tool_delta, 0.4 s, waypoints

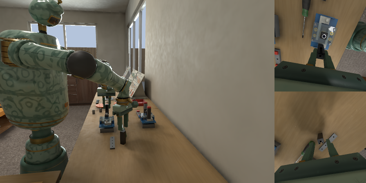R -69 341 796, 0 100 0, -49 0 -87, 40. L -192 306 1028, 0 100 0, -99 0 -16, 22. Base. Camera 1216, 0 20 98, 100 -1 0

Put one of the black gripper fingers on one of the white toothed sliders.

R500500500 L498500502500500500488 B500500500
